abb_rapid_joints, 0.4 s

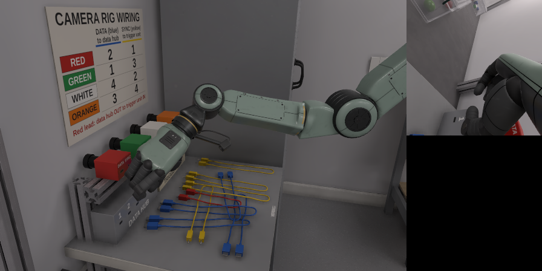R joints -33 40 61 39 -61 -85, 661 525 131, 44 28 -86, -24 95 18, 14, tips 22 32 128, 24 76 130, 8 52 89, -14 48 80. Torso joints 662. Camera 197 963 512, 53 -77 -36, -83 -56 0
MoveAbsJ [-33.3,39.7,61.5,39.0,-61.0,-85.2], vmax, fine, tool0;
g_MoveTo 13.7;
Set_thumb [21.9,31.6,128.2];
Set_index [23.6,76.4,129.6];
Set_middle [7.8,52.4,89.1];
Set_ring [-13.5,48.4,79.5];
Set_torso [661.6];

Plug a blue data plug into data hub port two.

MoveAbsJ [-27.1,42.1,47.6,50.7,-63.5,-119.9], vmax, fine, tool0;
g_MoveTo 14.5;
Set_thumb [22.1,33.1,128.4];
Set_index [23.3,78.6,130.3];
Set_middle [7.8,52.9,89.5];
Set_ring [-13.9,48.3,79.7];
